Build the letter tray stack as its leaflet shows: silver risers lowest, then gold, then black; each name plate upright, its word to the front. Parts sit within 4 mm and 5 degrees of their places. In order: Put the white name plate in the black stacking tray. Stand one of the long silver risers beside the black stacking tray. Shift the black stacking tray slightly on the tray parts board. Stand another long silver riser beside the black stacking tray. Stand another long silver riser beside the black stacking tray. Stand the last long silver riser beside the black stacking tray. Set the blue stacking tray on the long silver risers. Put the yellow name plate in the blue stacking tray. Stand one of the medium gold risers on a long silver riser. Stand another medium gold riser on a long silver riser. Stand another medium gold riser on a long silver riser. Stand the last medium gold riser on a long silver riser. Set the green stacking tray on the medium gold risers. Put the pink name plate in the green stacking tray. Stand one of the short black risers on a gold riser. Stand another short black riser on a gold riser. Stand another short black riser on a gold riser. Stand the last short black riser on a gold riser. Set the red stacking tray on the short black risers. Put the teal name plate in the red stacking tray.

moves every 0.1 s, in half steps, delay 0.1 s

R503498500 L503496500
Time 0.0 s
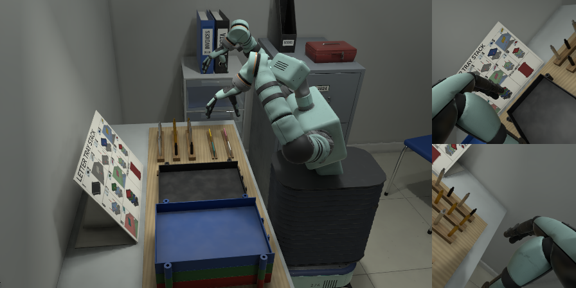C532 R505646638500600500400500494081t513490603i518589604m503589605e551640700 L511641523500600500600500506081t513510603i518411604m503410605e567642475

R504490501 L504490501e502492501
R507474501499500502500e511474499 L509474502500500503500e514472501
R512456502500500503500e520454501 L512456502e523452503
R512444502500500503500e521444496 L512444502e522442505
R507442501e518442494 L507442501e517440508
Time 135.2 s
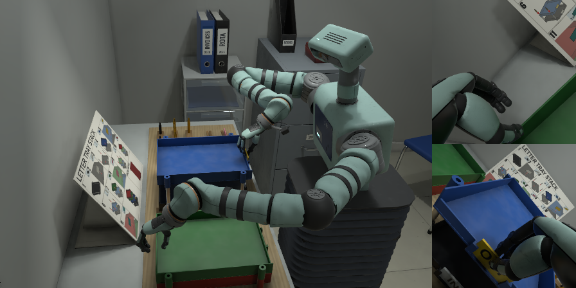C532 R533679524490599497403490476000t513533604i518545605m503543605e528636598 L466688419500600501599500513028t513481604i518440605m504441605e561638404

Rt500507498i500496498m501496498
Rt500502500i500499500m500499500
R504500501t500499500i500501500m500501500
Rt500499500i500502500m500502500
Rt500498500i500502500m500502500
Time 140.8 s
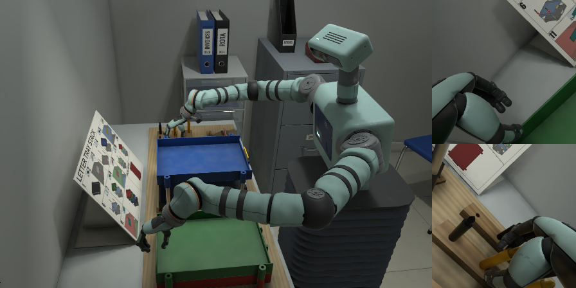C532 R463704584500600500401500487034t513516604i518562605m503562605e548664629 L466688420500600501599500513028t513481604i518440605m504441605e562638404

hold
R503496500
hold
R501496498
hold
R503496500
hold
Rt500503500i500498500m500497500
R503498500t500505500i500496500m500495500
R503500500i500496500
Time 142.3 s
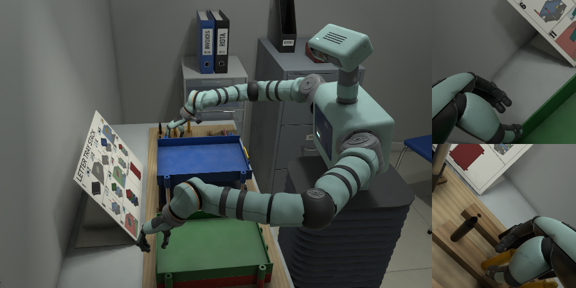C532 R463704584500600500401500487018t513524604i518554605m503553605e548665628 L466688420500600501599500513028t513481604i518440605m504441605e561638404

Rt500504500i500496500m500495500
Rt500504500i500495500m500496500
Rt500504500i500495500
Rt500504500
Rt500501500i500499500
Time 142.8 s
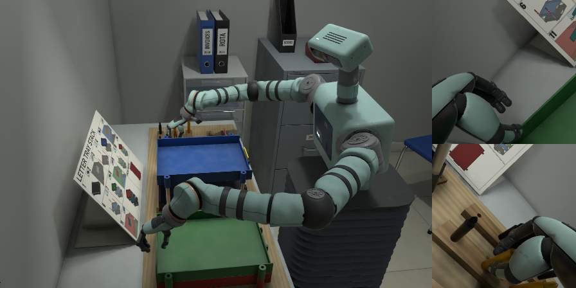C532 R463704584500600500401500487008t513528605i518549606m503548605e548665628 L466688420500600501599500513028t513481604i518440605m504441605e561638404

Rt500505498i499497498m500498499
Rt501509497i499495498m500497499
hold
Ri500494498m500496498
hold
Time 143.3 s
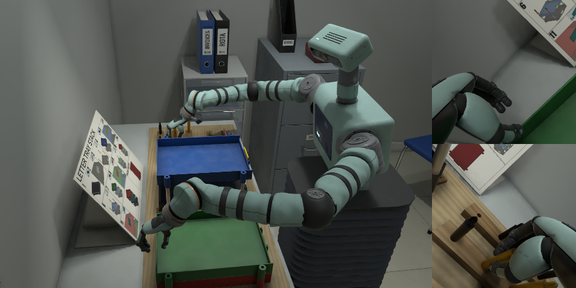C532 R463704584500600500401500487006t513529604i518549605m503547605e548665628 L466688420500600501599500513028t513481604i518440605m504441605e561638404

hold
Rt500508497m501497499
Rt500506499i499495499m501498500
hold
Rt500506498
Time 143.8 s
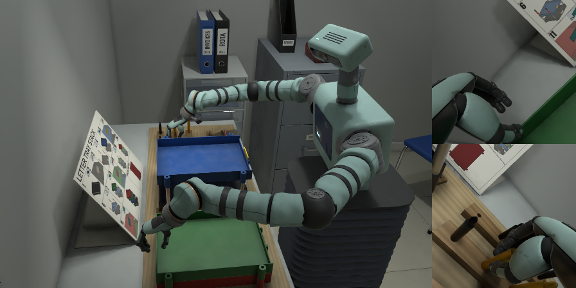C532 R463704584500600500401500487006t513529604i518548605m504547605e548665628 L466688420500600501599500513028t513481604i518440605m504441605e562638404

R503496500
R503492500
R503486500
R502476501
R502468501
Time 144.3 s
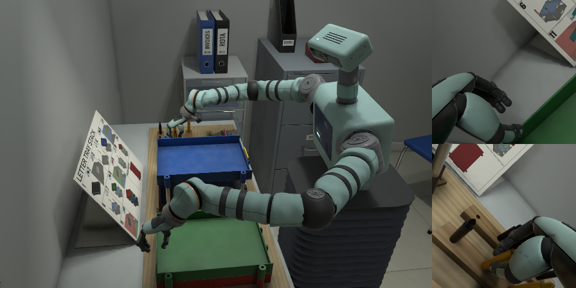C532 R463702584500600500401500487006t513529604i518548605m504547605e548663629 L466688420500600501599500513028t513481604i518440605m504441605e562638404

R506458499
R504450498
R501440498
R501430498
R502420491
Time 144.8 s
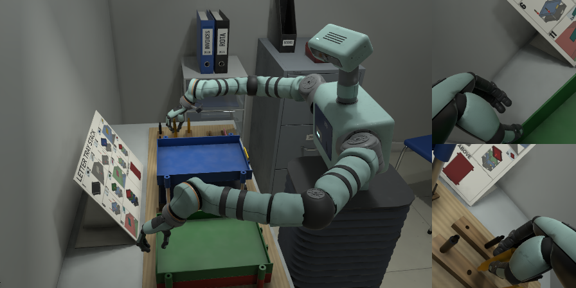C532 R463688583500600500401500487006t513529604i518548606m504547605e546657629 L466688420500600501599500513028t513481604i518440605m504441605e562638404

R502416484
R506420464
R509428443
R514436432
R513444426500498500500
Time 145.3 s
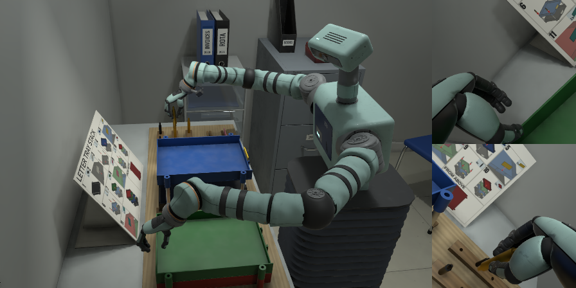C532 R465668572500600500401500487006t513529604i518548606m504547605e540647623 L466688420500600501599500513028t513481604i518440605m504441605e561638404

R510454423
R507464421500496500500
R506474418499494502500
R506486415499492502500
R504492414500490500500
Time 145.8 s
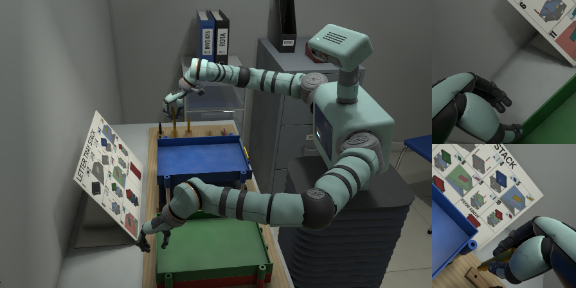C532 R466660551500600500401500484006t513529604i518548606m504547606e533642612 L466688420500600501599500513028t513481604i518440605m504441605e562638404

R504496414500490500500
R506498413499492502500
R506498413499492502500t501508498i500494498
R503496413499490502500t501509497i500494497m500497498
R503496413499490502500i500493497
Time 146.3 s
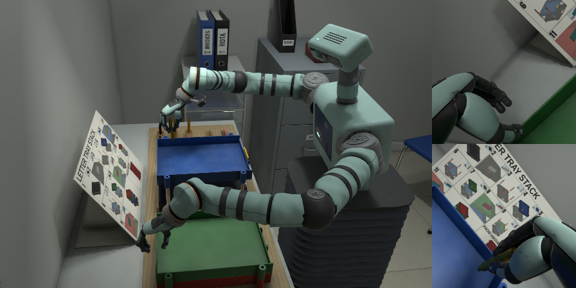C532 R466660526500600500403500475006t513529604i518548605m504547606e527640594 L466688419500600501599500513028t513481604i518440605m504441605e562638404

R507498414499490502500t501509497
R510500413499490502500i499494498
R507498414499492502500
R505496417499492502500
R504496424499490502500
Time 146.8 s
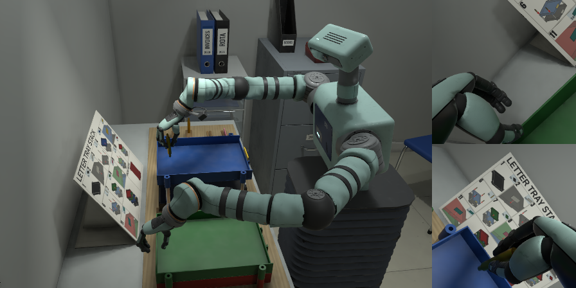C532 R467660501500600500406500467005t513529604i518548605m503546605e526638573 L466688419500600501599500513028t513481604i518440605m504441605e562638404

R504496434499492502500
R505500445499494502500
R506504454499494502500
R504510470
R501514486
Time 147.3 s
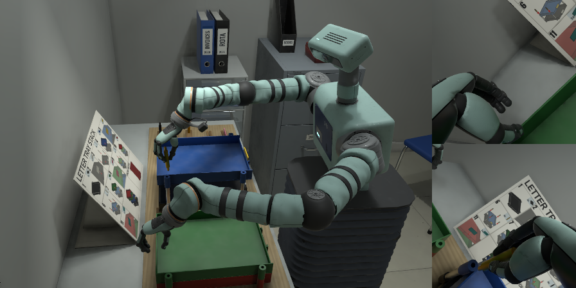C532 R467661484500600500408501460005t513529604i518548605m503546605e531634553 L466688419500600501599500513028t513481604i518440605m504441605e562638404

R502514497t501505499i500495498m500498499
R502510504
hold
Rt501506498
hold
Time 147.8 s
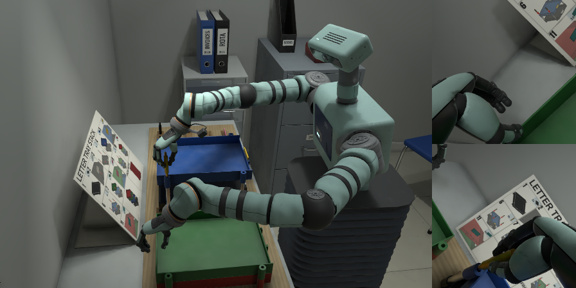C532 R467664483500600500408500460006t513529604i518547605m503546605e531636552 L466688419500600501599500513028t513481604i518440605m504441605e562638404

hold
hold
hold
R505498507
hold
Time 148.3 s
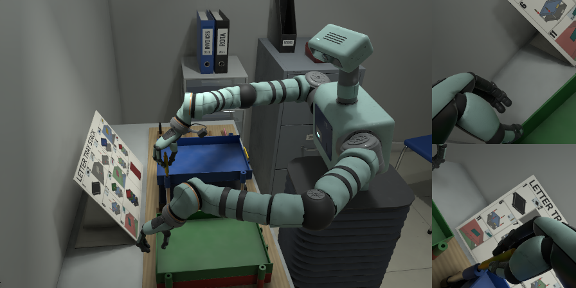C532 R467664483500600500408500460006t513529604i518547605m503546605e531636552 L466688419500600501599500513028t513481604i518440605m504441605e562638404

hold
R505496504
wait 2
R503496502500500503500
R503496502501500506500
hold
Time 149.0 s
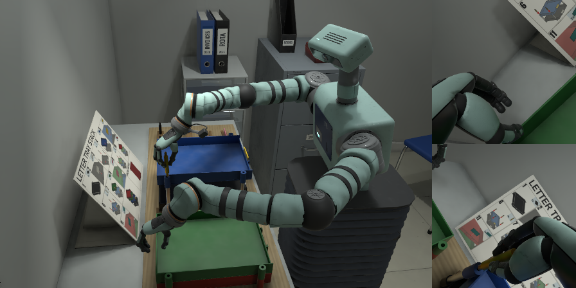C532 R467664483498600501408498460006t513529604i518547605m503546605e530636553 L466688419500600501599500513028t513481604i518440605m504441605e562638404

R505498504500500503500
R503500502
R503500502
R505502504
R503502505
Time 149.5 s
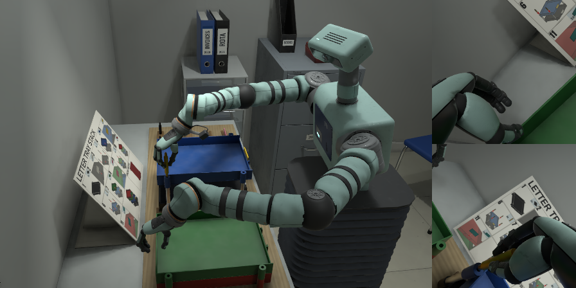C532 R467665483497600501408497460006t513529604i518547605m503546605e530637554 L466688419500600501599500513028t513481604i518440605m504441605e562638404

R502502504
R502502504
R503504505
R505504504
R505504504
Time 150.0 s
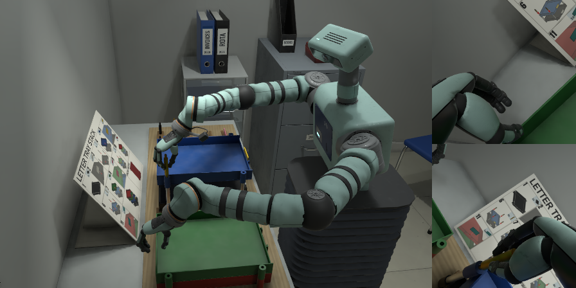C532 R467667484497600501408497460006t513529604i518547605m503546605e530638554 L466688419500600501599500513028t513481604i518440605m504441605e562638404

R503504502
R503504502
R503504502
R503504502
R503504502
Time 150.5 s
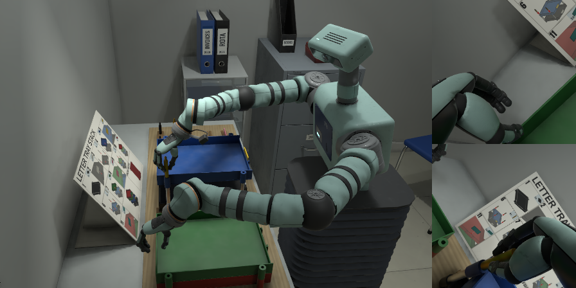C532 R467669484497600501408497460006t513529604i518547605m503546605e530639554 L466688419500600501599500513028t513481604i518440605m504441605e562638404

hold
Rt501508498
Rt501509498
Rt501510497i499494498
R503498502m500498499
hold
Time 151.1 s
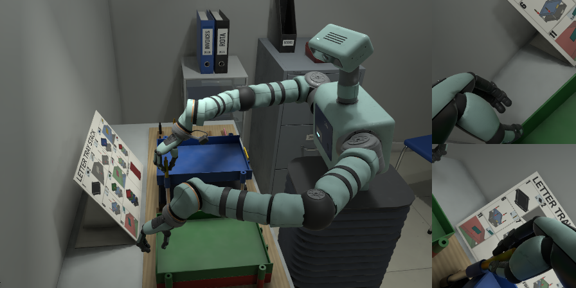C532 R467669484497600501408497460005t513529604i518547605m503546605e530639554 L466688419500600501599500513028t513481604i518440605m504441605e561638404

hold
R502498504
Rt501507498i499494498
Rt500503499i500498499m500499500
Rt500499500i500501500m500501500
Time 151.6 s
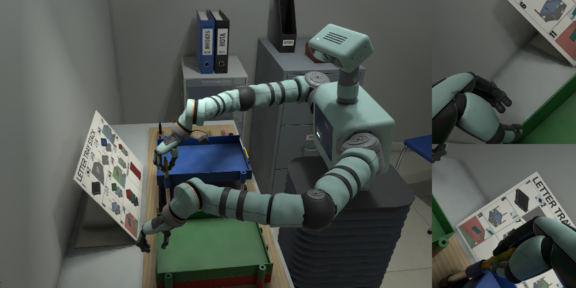C532 R467669484497600501408497460005t513529604i518548605m503547605e530639554 L466688419500600501599500513028t513481604i518440605m504441605e561638404

Rt500499500
Rt500498500i500502500m500502500
Rt500498500i500502500m500503500
R505498504t500496500i500505500m500506500
Rt500490500i500511500m500512500
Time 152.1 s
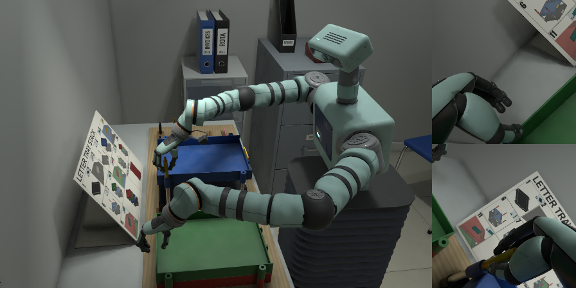C532 R467669484497600501408497460011t513527604i518550605m503549605e530639554 L466688419500600501599500513028t513481604i518440605m504441605e561638404

Ri500511500m500512500
hold
hold
Rt500498500m501502500
hold
hold
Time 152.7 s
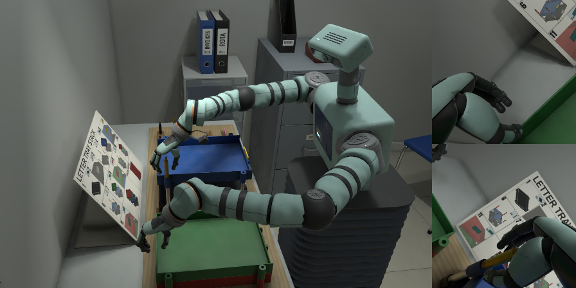C532 R467669484497600501408497460033t513516604i518562605m504563605e530640554 L466688419500600501599500513028t513481604i518440605m504441605e562638404

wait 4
R502488504
R502476504
R503466505
R501460511
R489466530
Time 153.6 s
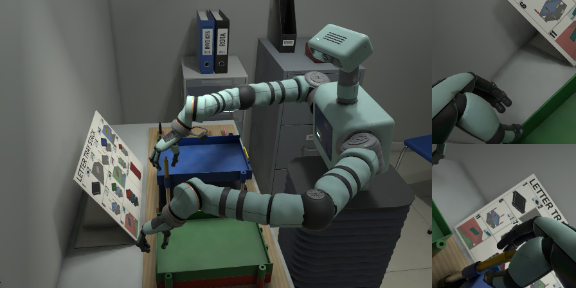C532 R466664484497600501408497460034t513516604i518562605m504563605e530636554 L466688419500600501599500513028t513481604i518440605m504441605e562638404

R480476551
R478486569
R481494582
R489498591
R497500597
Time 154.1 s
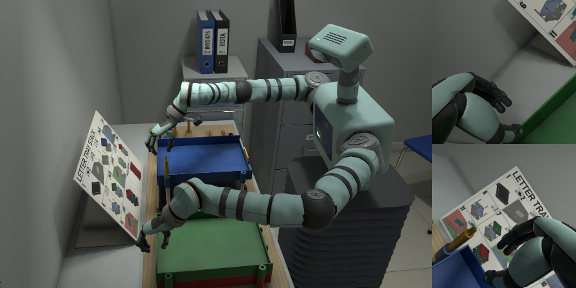C532 R461660501496600501408497460034t513516604i518562605m504563605e526639570 L466688419500600501599500513028t513481604i518440605m504441605e562638404

R501502598500500500500
R501504598e501516582
R501504598e505512581
R504504598
R504504598
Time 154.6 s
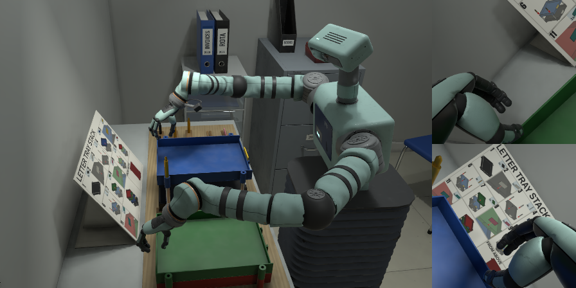C532 R461662527496600501408496460034t513516604i518562605m504563605e527644595 L466688419500600501599500513028t513481604i518440605m504441605e562638404

R502502597
R504502598
R504502598
R501504598
R500510597501504498500
